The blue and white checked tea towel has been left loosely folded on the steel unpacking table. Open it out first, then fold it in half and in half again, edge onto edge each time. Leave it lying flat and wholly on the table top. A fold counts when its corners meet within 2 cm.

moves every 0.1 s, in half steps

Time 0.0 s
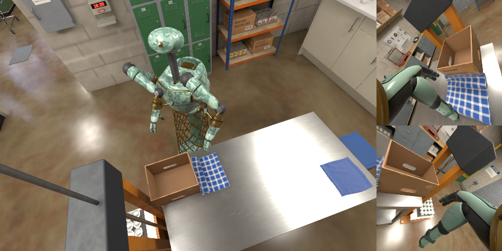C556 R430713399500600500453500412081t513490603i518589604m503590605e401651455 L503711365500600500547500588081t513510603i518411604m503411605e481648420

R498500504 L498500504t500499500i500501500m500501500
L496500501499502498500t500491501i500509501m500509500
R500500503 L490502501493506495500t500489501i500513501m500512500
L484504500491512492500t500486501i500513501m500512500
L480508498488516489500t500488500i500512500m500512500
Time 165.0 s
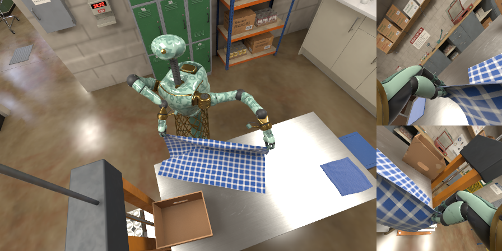C556 R434738394497600491472490405000t514534605i519542605m504540607e401666445 L584738362509596474466527590000t513465605i519456606m503462605e556713445

R485550448 L486548446e505498456
R486548449497498500500 L486548449500500497500e503508451
R485548450 L486548449
R485552450 L486550449
R487554451 L487552451
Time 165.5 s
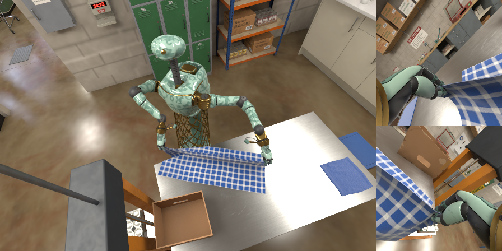C556 R430753379497599490472490404000t514534605i519542605m504540607e402678434 L581753346510596475466527590000t513465605i519456606m503462605e556714432

R487554451e507560465 L487554451498500501500
R487554451 L486554452
R487554451 L486552452
R489548452 L487548456500500500500
R488538458 L486536462
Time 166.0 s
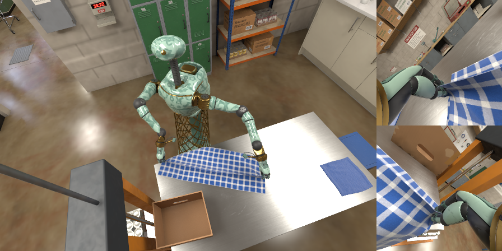C556 R427768364497599490472490404000t514534605i519542605m504540607e405693426 L578768331509596475466527590000t513465605i519456606m503462605e552714414

R490526466 L487522469
R494516474 L491510476499500498500
R493510480 L492502484e469500453
R494504484 L490500488e467496454
R495504491 L491506492e471504465
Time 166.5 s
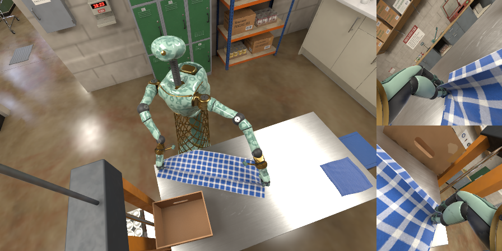C556 R425772355497599490472489404000t514534605i519542605m504540607e407701424 L577772322510596474467527590000t513465605i519456606m503462605e545713401

R497504497 Le486512486
L491496505
hold
hold
hold
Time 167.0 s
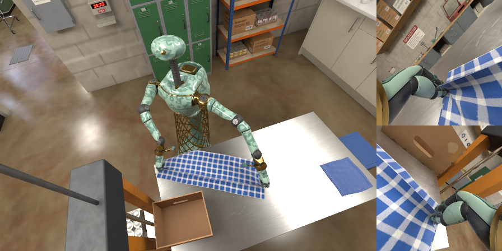C556 R425773354497599490472489404000t514534605i519542605m504540607e408702423 L576773322510596474466527590000t513465605i519456606m503462605e544714399

hold
hold
hold
L494496508
hold
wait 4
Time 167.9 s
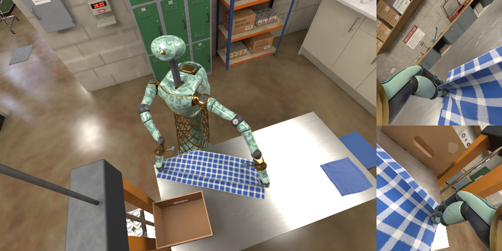C556 R425773354497599490472489404000t514534605i519542605m504540607e408702423 L576773322510596474466527590000t513465605i519456606m503462605e544714399

R499486511 L493480511
R500472518 L493466516
R501464523e492472506 L492458522500500500500e525492534
R499462524 L492456525e531512547
R501458526 L499440524e527522551
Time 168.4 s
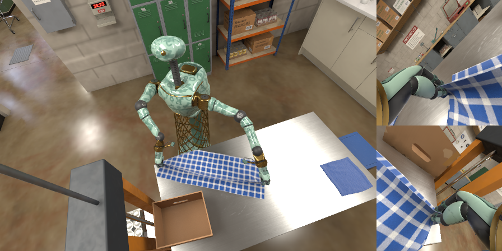C556 R425764358497599489472489404000t514534605i519542605m504540607e405695425 L576765324509596475466527590000t513465605i519456606m503462605e549712406

R499448527 L496438527
R500448528 L493444526
R499456524 L495450522499500498500
R500464518 L496462517
R500474516 L497472513
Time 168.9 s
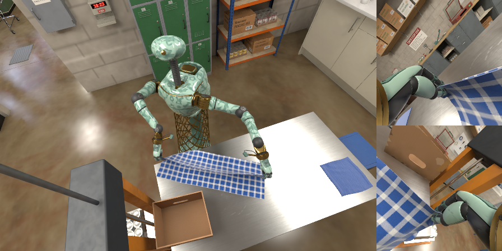C556 R426752364497599489473489404000t514534605i519542605m504540607e403684430 L576752329510596474466528590000t513465605i519456606m503462605e553716416

R500484513 L498480510
R499492508 L496490508
hold
hold
L498498504
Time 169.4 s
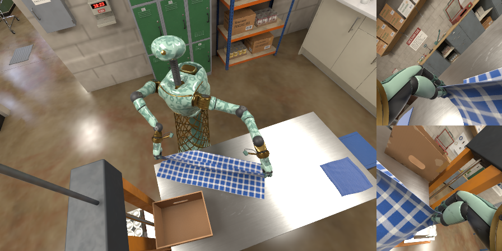C556 R426750364497599490472489404000t514534605i519542605m504540607e402683431 L576750329510596474466528590000t513465605i519456606m503462605e553716417

hold
hold
hold
hold
hold
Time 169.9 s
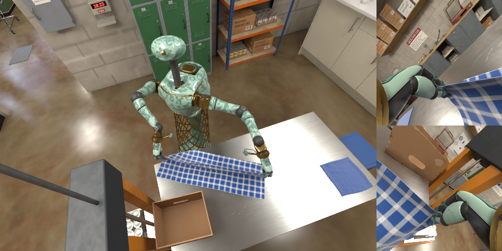C556 R426750364497599490472489404000t514534605i519542605m504540607e402683431 L576750329510596474466528590000t513465605i519456606m503462605e553716417

hold
hold
hold
R498500504499502498500
hold
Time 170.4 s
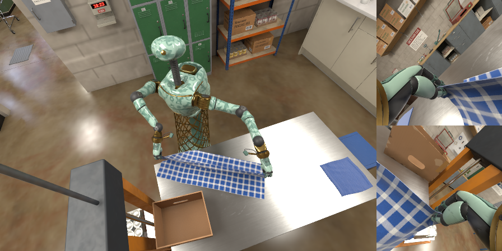C556 R426750364497599489472489405000t514534605i519542605m504540607e402683431 L576750329510596474466528590000t513465605i519456606m503462605e553716417

R498500504500500500500
R501494507 L498494510
R504480517 L501480517
R504464530 L503464526
R506450539 L505450535501500502500
